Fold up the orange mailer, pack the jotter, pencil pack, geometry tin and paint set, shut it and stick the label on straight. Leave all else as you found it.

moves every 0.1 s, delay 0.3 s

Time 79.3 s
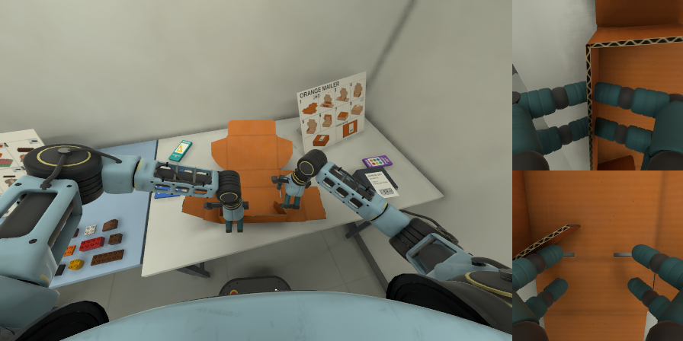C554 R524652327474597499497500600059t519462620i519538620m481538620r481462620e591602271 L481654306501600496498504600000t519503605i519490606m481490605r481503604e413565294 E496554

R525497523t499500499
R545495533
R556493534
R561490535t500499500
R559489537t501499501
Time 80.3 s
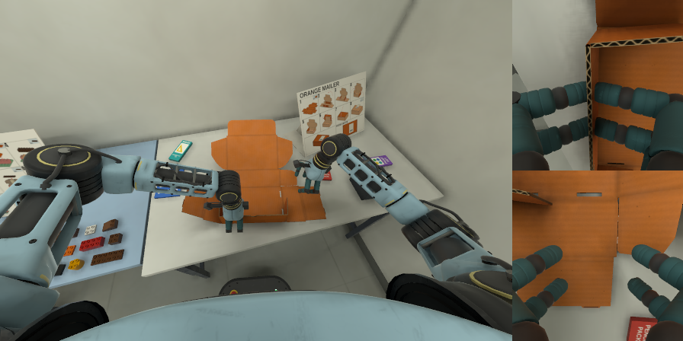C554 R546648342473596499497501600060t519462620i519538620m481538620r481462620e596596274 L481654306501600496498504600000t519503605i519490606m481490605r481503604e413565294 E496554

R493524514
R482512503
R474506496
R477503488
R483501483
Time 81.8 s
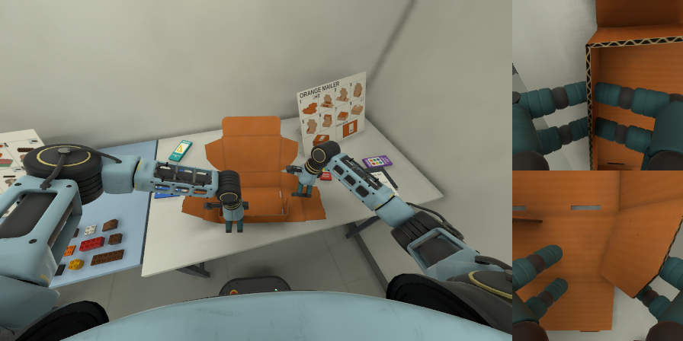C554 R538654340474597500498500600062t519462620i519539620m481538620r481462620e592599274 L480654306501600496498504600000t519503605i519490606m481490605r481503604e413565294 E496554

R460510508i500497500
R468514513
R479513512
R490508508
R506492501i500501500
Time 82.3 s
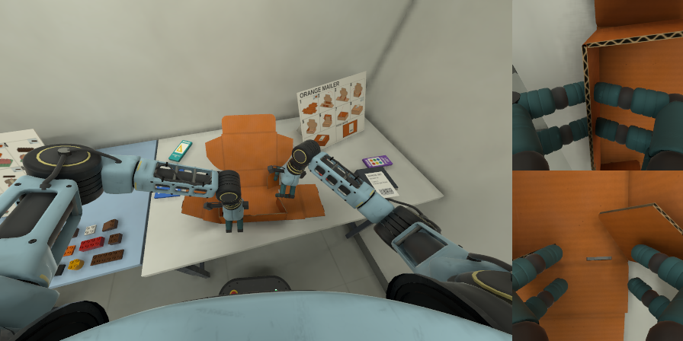C554 R522653339474597499497500600059t519462620i519537620m481538620r481462620e584601278 L481654306501600496497504600000t519502605i519490606m481490605r481503605e413565294 E496554

R520476496t500498505i500506508m500504508r500496508
R529467500t500494510i500508512m500505510r500495510
R530466507i500508512m500504509r500496509
R525469512498499504500t500496506i500510509m500505506r500496506
R520474513495497509500t500498503m500503503r500497503
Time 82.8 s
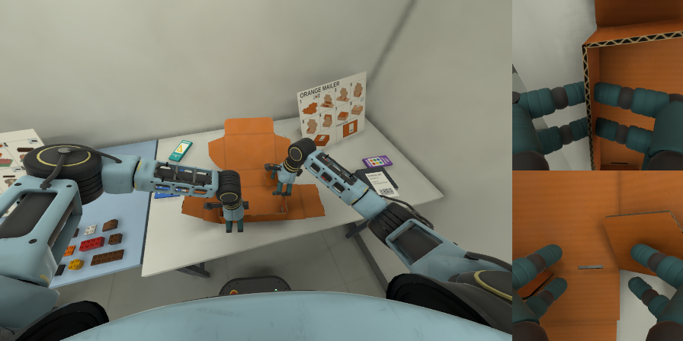C554 R522652341474597499497500600062t519460623i519539624m481540623r481460623e581601281 L481654306501600496497504600000t519502605i519490606m481490605r481503605e413565294 E496554

R513481509490495518500i500502500
R508486505486493525500t500499500i500498497
R504489502483492531500i500497497
R501493501483491531500
R496507500485492524500
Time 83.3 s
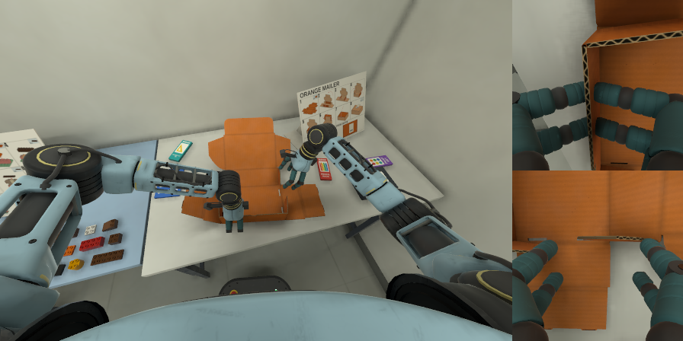C554 R530641345463592492493506600078t519454631i519549634m481546631r481454631e587597282 L481654306501600496497504600000t519502605i519490606m481490605r481503605e413565294 E496554

R492522499489493514500
R492532499
R495533499
R498523499
hold
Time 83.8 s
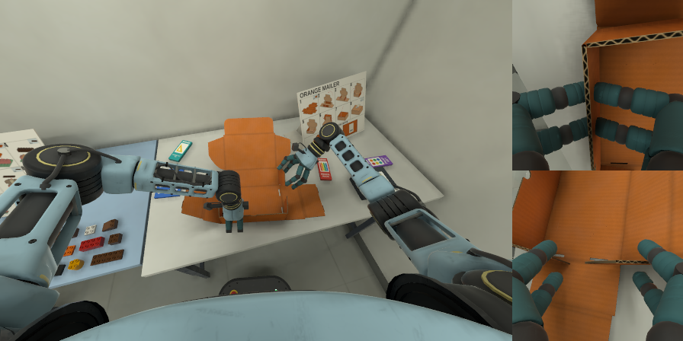C554 R529642344437571468477522595076t519454631i519546631m481546631r481454631e580596286 L481654306501600496497504600000t519502605i519490606m481490605r481503605e413565294 E496554

hold
R500501500500500500500
hold
R500500500
hold
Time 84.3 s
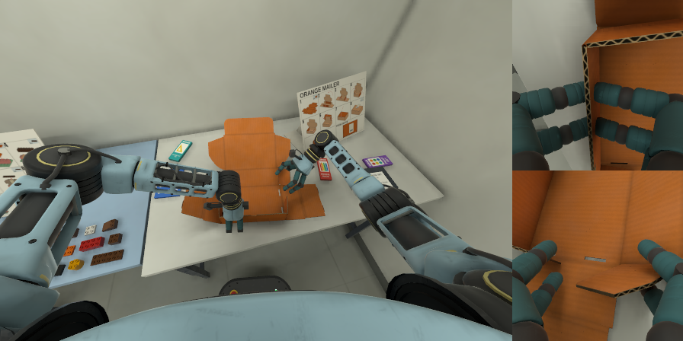C554 R528649344437570467476523594076t519454631i519546631m481546631r481454631e576596288 L481654306501600496497504600000t519502605i519490606m481490605r481503605e413565294 E496554

hold
R500497493
R500493485
R501491479
R501490476
R501492475
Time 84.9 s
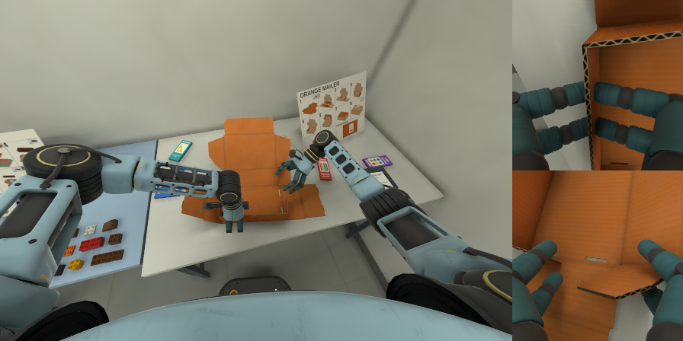C554 R528649343437570467476523594076t519454631i519546631m481546631r481454631e576596288 L481654306501600496497504600000t519502605i519490606m481490605r481503605e413565294 E496554

R500494474500500500500m500495500
R499498473501501500500m500491501
R497502473503502500500i500501499m500487501
R496504476503503500500m500482502 Li500514488r500492496
R495505480503503500500m500478503
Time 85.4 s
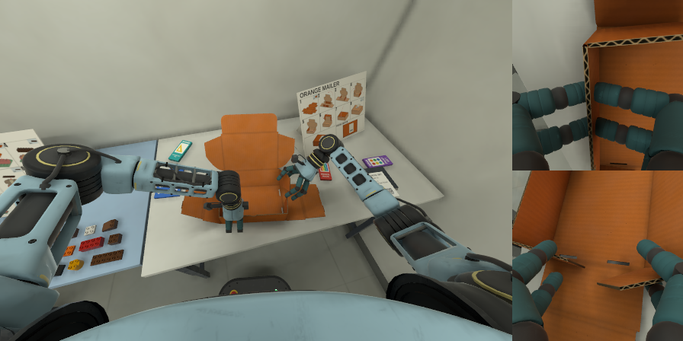C554 R529646334437571469478522595075t519454631i519545632m481557629r481454631e584601279 L480654306501600496497504600000t519503605i519490606m481490605r481503604e413565293 E496554

R495505486504504500500i500504499m500473503
R494506489507505501500m500470503e510503482
R491509491512509500500i500506499m500467503e512504475 L500505499500500501500
R489512492515512499500m500468502e513505470
R490511494513509496500i500507499m500467501
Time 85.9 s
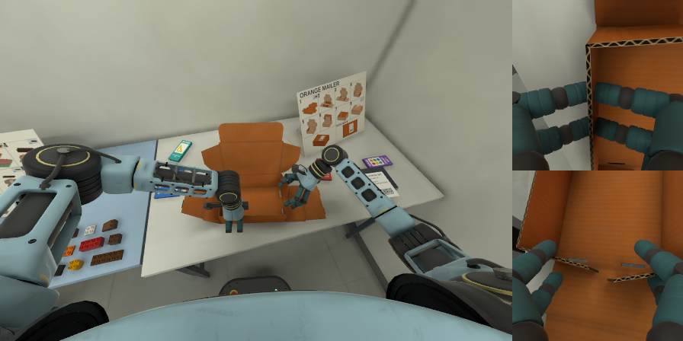C554 R528647327437575478485516598073t519454631i519543631m481559628r481454631e590604269 L480654306501600496498504600000t519503605i519490606m481490605r481503605e413565294 E496554

R493510497507505492500m500466500
R494510500502501489500i500508499m500468499
R496512501500500488500t499504496i500501496m500482497r500505496
R497513501500500489500t499506500i500494499m500495500r500508500
R498513502499500492500t499514499i500479496m500493499r500521500
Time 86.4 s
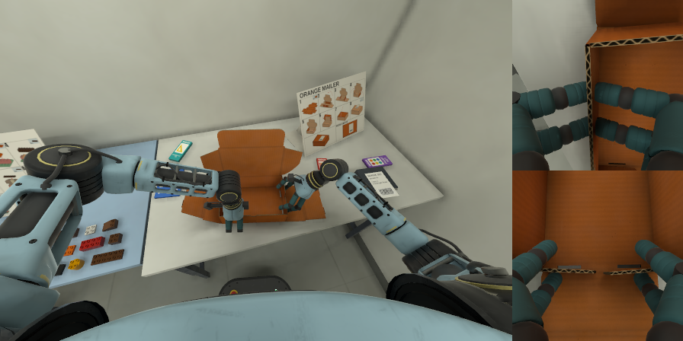C554 R525650327442582499498499600073t519454631i519544631m481544631r481453631e595605260 L481654306501600496498504600000t519503605i519490606m481490605r481503605e413565294 E496554

R498514501499500494500t500521497i500468491m500482494r500533497
R497515501499500496500t500524494i500465487m500475490r500538492
R495515501500500496500i500476489m500478490r500531491
R494515500500500497500t500509495i500489493m500489493r500517492
R493515499500500496500t500506488i500494481m500495481r500506482
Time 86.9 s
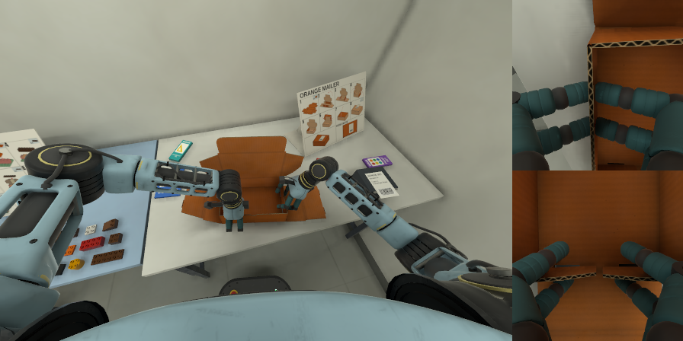C554 R524654327454589499497500600038t519470628i519524625m481522628r481473630e593605264 L481654307501600496498504600000t519503605i519490606m481490605r481503605e414565294 E496554

R493514500500500496500t500504484i500501489m500501485r500499482
R491512500501500496500t500500488i500507494m500505490r500494487
R491510500501500496500t500493495i500514501m500513498r500487495
R491508499501500496500t500489501i500518504m500518503r500483502
R492507500500500496500t500490502i500516503m500517504r500484503
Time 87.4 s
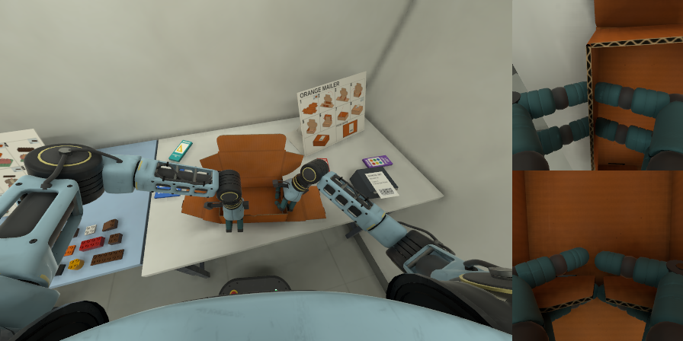C554 R521659326460592498497500600005t519486612i519507607m481507608r481493611e589606266 L481654306501600496498504600000t519503605i519490606m481490605r481503605e414565294 E496554

R495504502t500494501i500513502m500514503
R497502504i500509501m500511502r500492501
R499501506m500509502
R499501506r500496501 Li500513490
R499501505i500505500
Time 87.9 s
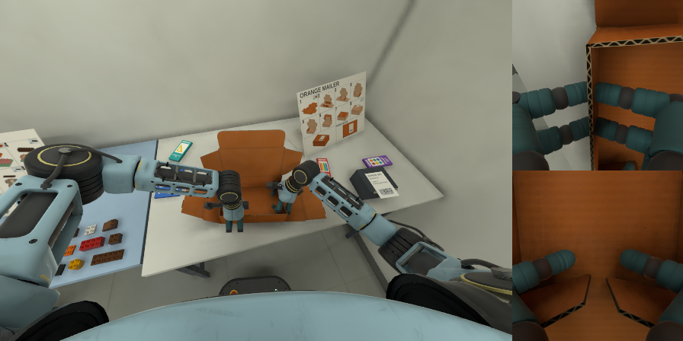C554 R519662327465594499497500600036t519474611i519526611m481525610r481475610e586607268 L481654306501600496498504600000t519503605i519490606m481490605r481503605e414565294 E496554

hold
R500504503r500497500
R500506502m500508502
hold
hold
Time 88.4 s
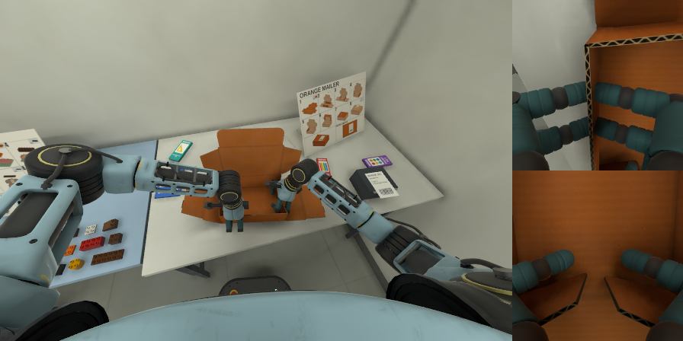C554 R518662328466594500497499600037t519474611i519527611m481526610r481473611e584607269 L481654307501600496498504600000t519503605i519490606m481490605r481503605e414565294 E496554

hold
R500506501
R500507501i500504500r500498500
hold
R499507501
Rm500509503
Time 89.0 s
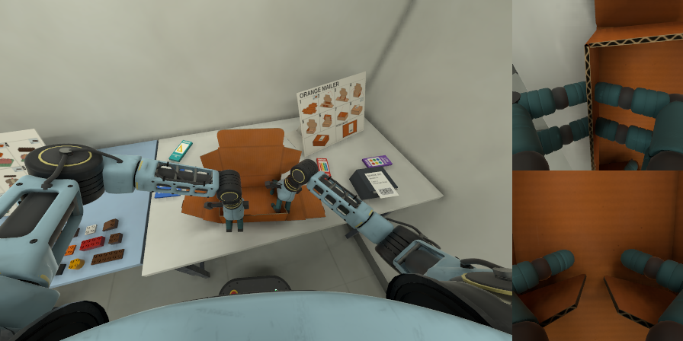C554 R518662329466594500497498600037t519474611i519527611m481526610r481473611e584607269 L481654307501600496498504600000t519503605i519490606m481490605r481503605e414565295 E496554

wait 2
R499507501i500504499 Lt500497498i500507495m500505497r500496498
Rr500497500 L500504499t500499500i500501500m500500499r500500499
R499508501 L500503499t500502500i500498500m500498500r500502500
L500502499t500504500i500496500m500496500r500504500e501497501
L500501499t500512501i500489501m500489502r500513502
L500497500t500521505i500475510m500476511r500524507
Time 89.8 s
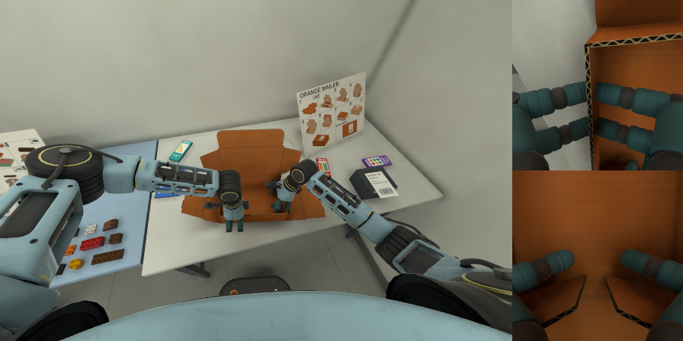C554 R518662329467594500497499600036t519474611i519526610m481526611r481474610e584608270 L481654307500600496498504600000t519504605i519489606m481489605r481505604e414565295 E496554

Ri500505500 L499482500t500528511i500478512m500478513r500530511
Rr500496501 L498465501500499500500t500520509i500487508m500487508r500520510
L494452504500495499500t500510506m500495503r500510506
L489448508500490499500r500503502
L480453513500478498500e472474488
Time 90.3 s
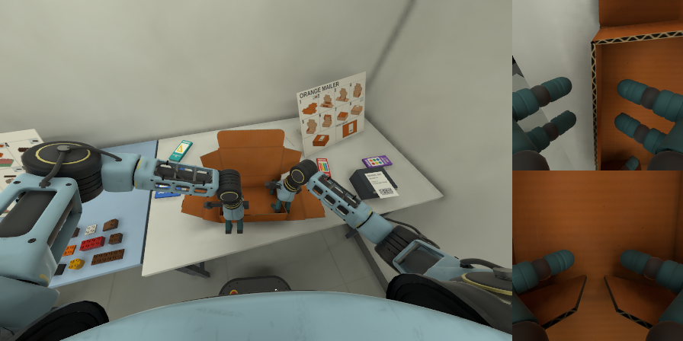C554 R518663329467594500497498600036t519474611i519526610m481526611r481474610e584608269 L481652306500600496498504600044t519528613i519468616m481469616r481528613e414564295 E496554

Ri500505501r500496502 L472461518500467497500
L466469522500459496500
L462474523499456496500
L457482522498455495500
Rr500495502 L452489520496456493500
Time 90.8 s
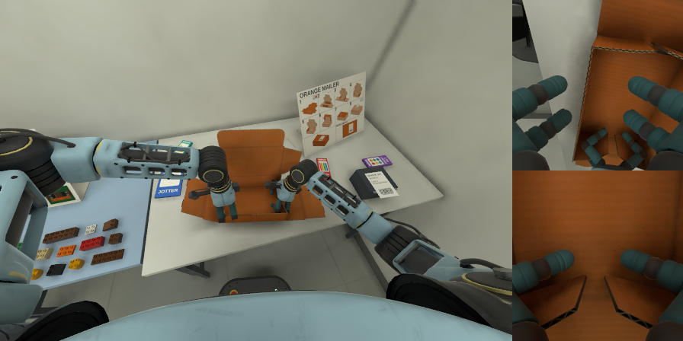C554 R518662329467594500497499600037t519474611i519526611m481526611r481474610e584607269 L474633311504600498472503596051t519533617i519466617m481467617r481533616e404554291 E496554

L446499517493457490500
L441507514492457488500e463506456
L437513512490458487500e466506454
L435515511490458487500e471506455
L435516510490458486500e477506459
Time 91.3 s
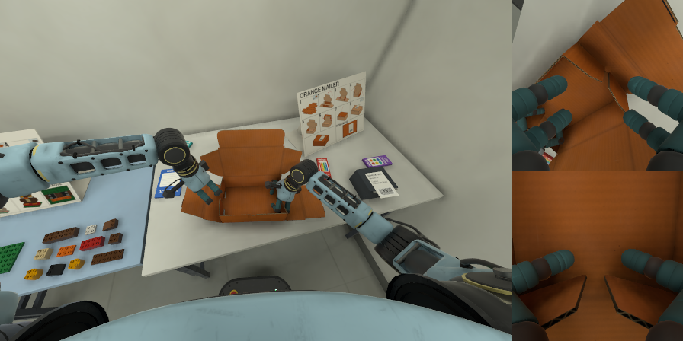C554 R518662329467594500497499600037t519474611i519527611m481527611r481474610e584608269 L455627319516599498422513561051t519533617i519466617m481467617r481533616e389553279 E496554

Ri500503499 L438516510491460487500
Rr500495503 L456511507494471491500
Rt499499500 L476506504
Rr500494503 L492502502
hold
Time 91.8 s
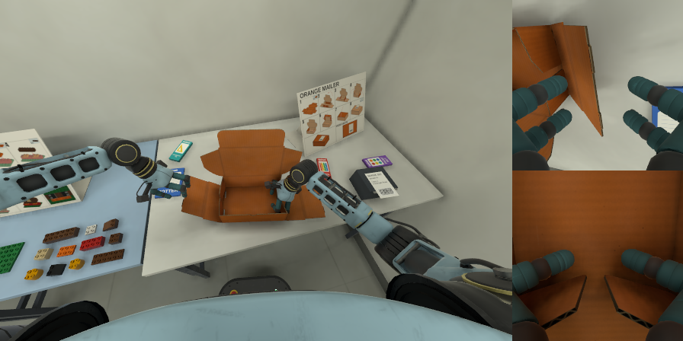C554 R518663329467594501497498600037t519474611i519527611m481527611r481474610e584608269 L430633323536593500407536505051t519533617i519466617m481467617r481533616e377555261 E496554

hold
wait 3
Rt501500500i500504500 L502500501
hold
Rm500508502
Rr500493504
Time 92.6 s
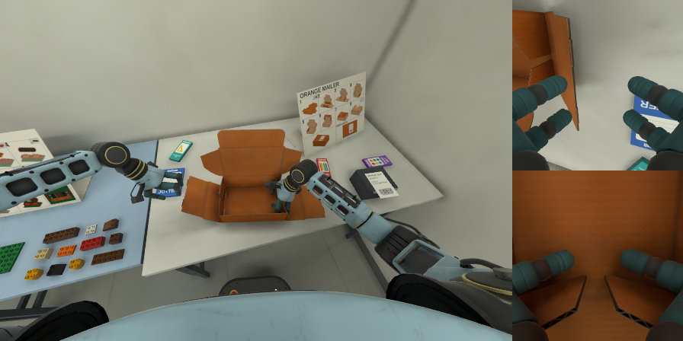C554 R518663329467594501497499600037t518474611i519526610m481527611r481474610e584608269 L426634324537593502407538496051t519533617i519466617m481467617r481533616e376556258 E496554

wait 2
L498518503
L496534505500501500500
L496539506
L500531505
L507520503
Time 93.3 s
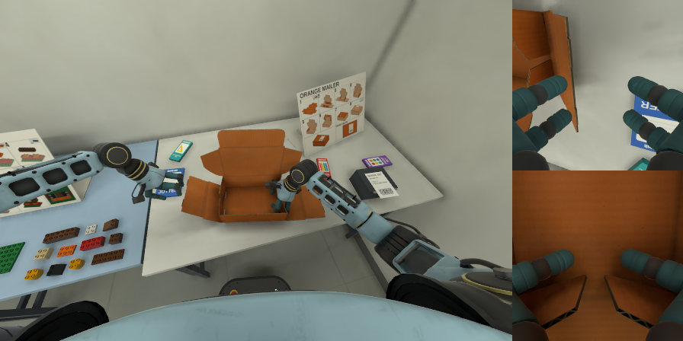C554 R518663329467594500497499600036t519474611i519526610m481527611r481474610e584608270 L426636324538593502407538497051t519533617i519466617m481467617r481533616e376556259 E496554

Ri500505501 L515510502500500501500
L524497502500500506500
L534487502499500512500i500497501m500497501
Ri500504500 L541480502499500518500m500495502e514487527
Rr500492505 L541475502499500520500i500495502m500495502e518483532
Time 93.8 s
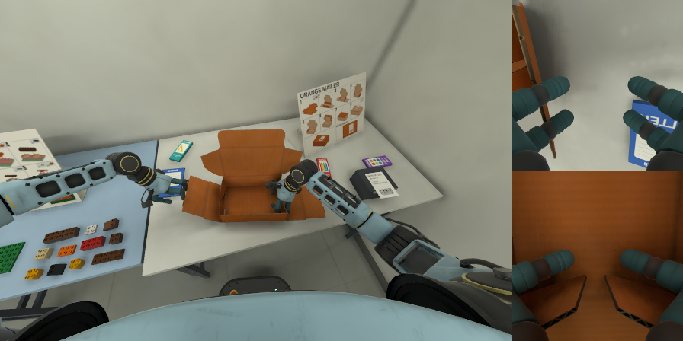C554 R519663329467594500497499600037t519474611i519527611m481527611r481474610e585608270 L427646326538592502408538497048t519533617i519470615m481470615r481533616e379560263 E496554

L540476502500500517500i500496502m500496502
Rm500507502 L542480502500500512500
Ri500503500 L546486502500500507500m500497501
L549493502
Ri500503499 L551500502m500499500
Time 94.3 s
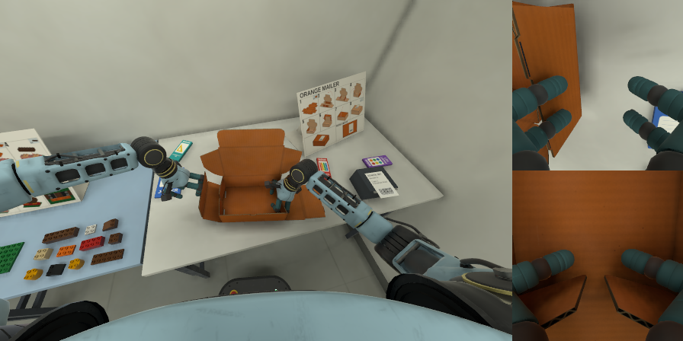C554 R518662329467594500497499600037t519474611i519527611m481527611r481474611e584607270 L441637326519598501402519497051t519533617i519466617m481466617r481533616e383555272 E496554

L548507501i500500499m500501499
L541514501i500501499e527506523
L533521501500500500500
Ri500503500 L523528501
L515533501500500501500t500494495i500505495m500505495r500494495
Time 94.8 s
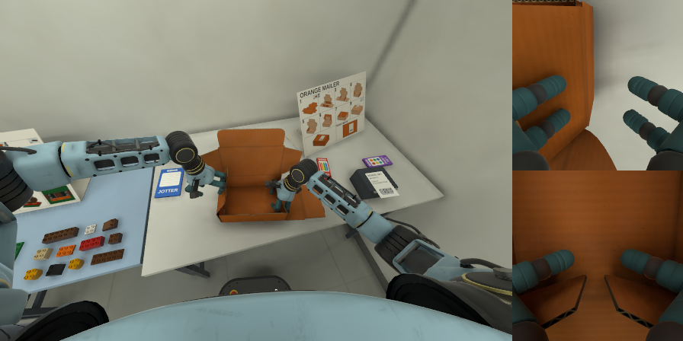C554 R518662329467594500497499600037t519474611i519526611m481527611r481474611e584607269 L460635326514599501401514497052t519533617i519466617m481466617r481533616e393555283 E496554

L509534500500500504500t500495498i500506498m500506498r500493498
L506531500500500507500t500490496i500515494m500515494r500484494
L505527500500500510500t500486493i500521489m500522489r500478489
L505523500500500512500t500489494i500517491m500517491r500484491
L504516501t500505500i500492501m500493501r500506500
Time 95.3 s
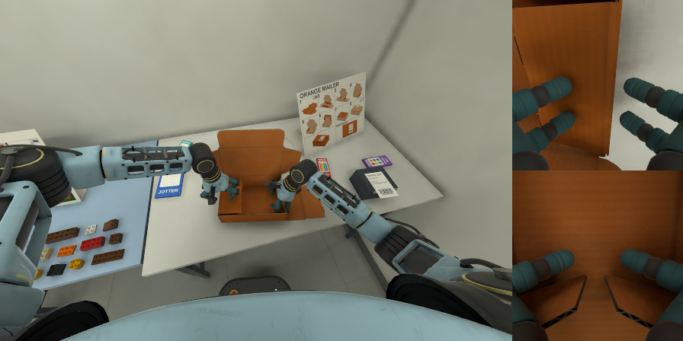C554 R518663329467594500497499600037t519474611i519526611m481527611r481474611e584608269 L468647327512599500401512497041t519529614i519472613m481472613r481528614e402561290 E496554

Rm500507501r500491505 Lt500505500i500489502m500489501r500506500
Lt500505500i500486503m500487503r500506501
Lt500501498i500492500m500492500r500502499
Rm500507501 Lt500499500i500504499m500504499r500499499
Lt500498499i500509497m500509497r500495498
